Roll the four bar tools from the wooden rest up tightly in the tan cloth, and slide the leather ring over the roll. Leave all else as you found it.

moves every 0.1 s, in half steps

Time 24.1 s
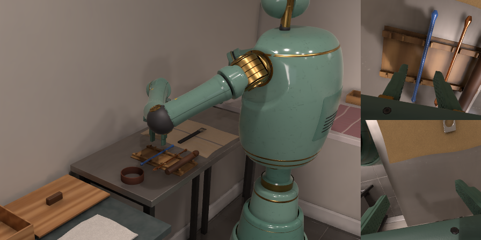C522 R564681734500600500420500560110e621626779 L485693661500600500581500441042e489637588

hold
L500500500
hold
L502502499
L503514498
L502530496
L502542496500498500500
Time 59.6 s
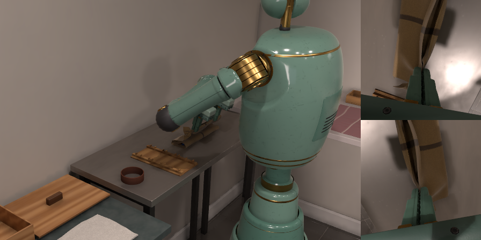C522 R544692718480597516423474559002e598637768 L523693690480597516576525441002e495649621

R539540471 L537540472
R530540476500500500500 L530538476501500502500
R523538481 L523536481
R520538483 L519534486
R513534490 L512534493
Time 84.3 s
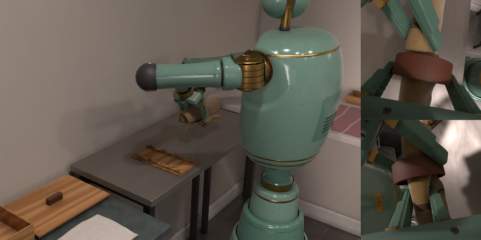C522 R527676707521563425444571543026e587635762 L521680699531586539579499439084e479611613

R501560502510500513500 L500556500
R504560500510500513500 L504556500
R512554493513500518500 L512552493e506526506
R521550485517500523500 L521548485
R528542478520500525500 L528538478
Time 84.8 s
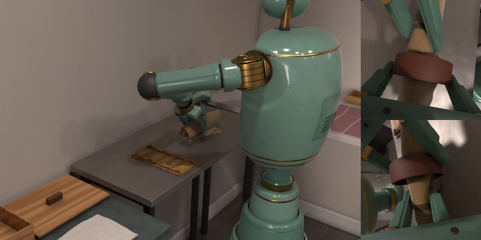C522 R529691705511573433434556550026e593643761 L523694698531586539579499439084e481619614

R533536474520500525500 L532532475
R533532474521500527500 L531524474
R533532474520500528500 L531518474
R530528476518500524500 L530508476
R527524479515500521500 L526502481
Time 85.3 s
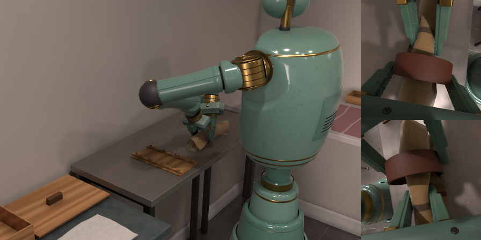C522 R538700699492585447424529558026e606650763 L531700691531586540579500439084e482625611

R520522483512500516500 L518500487
R514518489510500513500 L512504493
R508512495 L507500496
hold
R500502500
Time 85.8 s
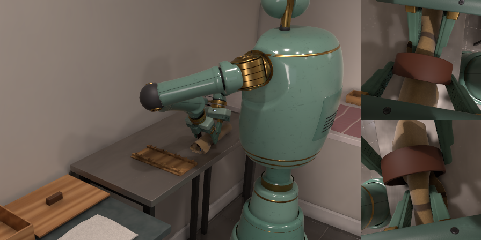C522 R541704696484587453422518560027e610653762 L534701689531587540579500439084e482626610

L500498500
hold
hold
hold
hold
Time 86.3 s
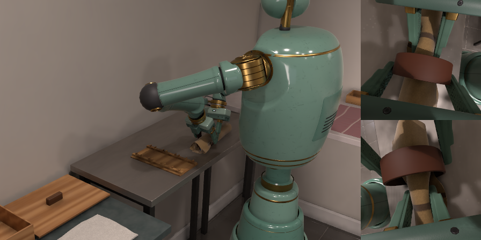C522 R540704696484587453422518560027e610653762 L534701689531586540579500439084e482626610

hold
hold
hold
hold
hold
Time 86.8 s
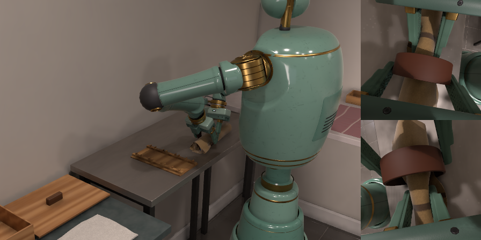C522 R540704696484587453422518560027e610653762 L534701689531587540579500439084e482626610

hold
hold
hold
hold
hold
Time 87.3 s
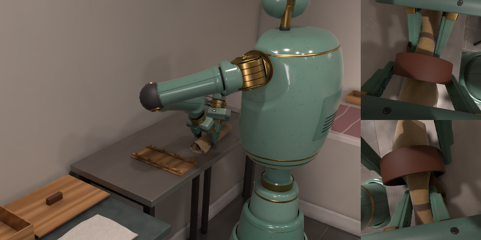C522 R540704696484587453422518560027e610653762 L534701689531587539579500439084e482626610

hold
hold
hold
hold
hold
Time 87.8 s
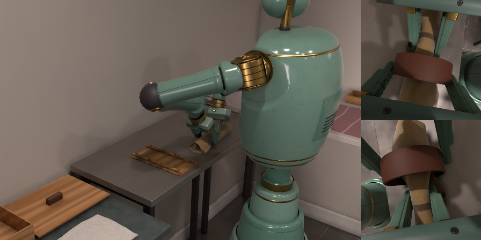C522 R540704696484587453422518560027e610653762 L534701689531587539579500439084e482626610

hold
hold
hold
hold
hold
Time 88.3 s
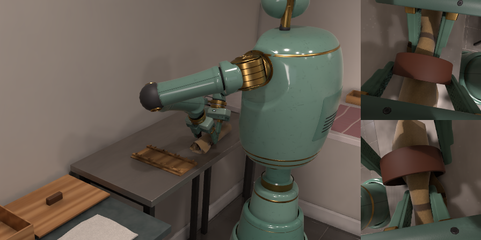C522 R540704696484587453422518560027e610653762 L534701689531587540579500439084e482626610

hold
hold
hold
R502502499501500502527
hold
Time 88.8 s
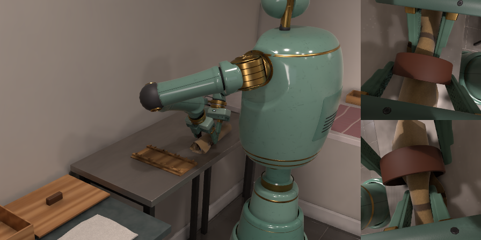C522 R540704696484587453422518560036e610653762 L534701689531586540579500439084e482626610

hold
hold
hold
R500498500
hold
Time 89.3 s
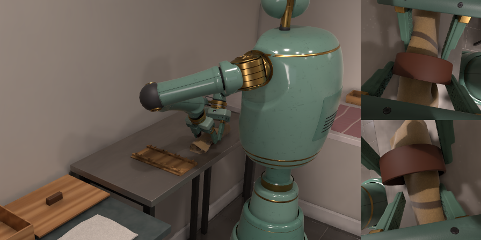C522 R541704696484587454422517560054e610653762 L534701689531586540579499439084e482626610

hold
R502492503 L500498500500500500526
R506476513
R510456524
R514438538
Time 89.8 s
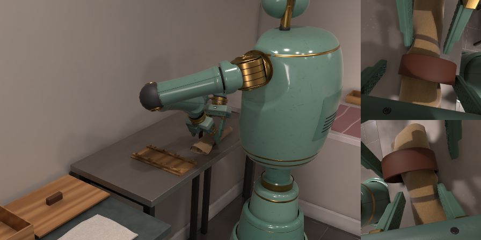C522 R542700699483587454422517560054e611650765 L534701690531586540579499439110e482626610

R516434549
R520446563
R525460574499500498500 L501490497
R528468582 L497466495
R529472584 L491442489
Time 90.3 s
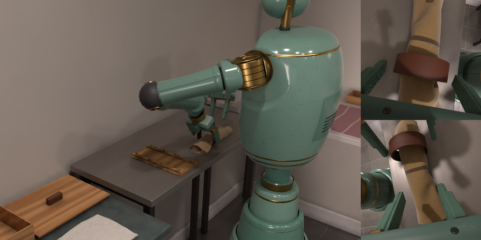C522 R547687716484587453422517560054e621639774 L534698689531586540579500439110e482624609

R527474585 L480424484
R523476575 L464428473
R520478558 L442450461
R514484538 L424472451
R506492517 L418482445
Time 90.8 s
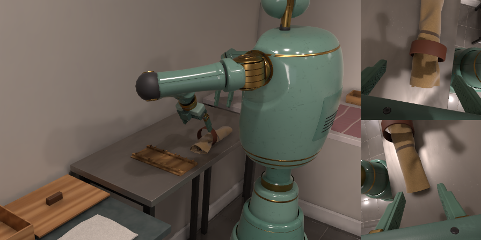C522 R553681734484587453422518560054e632631778 L522683681531586540579500439110e480612595

R502498503 L425484448
L437486459
L457490473
L478494488500500500500
R500500500
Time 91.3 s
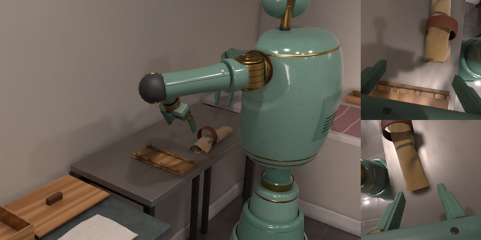C522 R553681734484587453422518560054e632630778 L508680672531586540579500439110e484609582

hold
hold
hold
hold
hold
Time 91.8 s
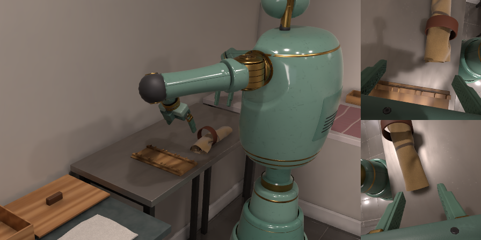C522 R553681734484587453422518560054e632630778 L508680672531586540579500439110e484608582

hold
hold
hold
hold
hold
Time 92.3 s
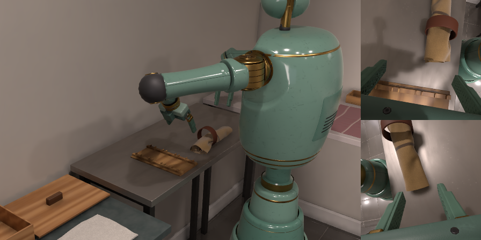C522 R553681734484587453422518560054e632630778 L508680672531586540579500439110e484608582

done
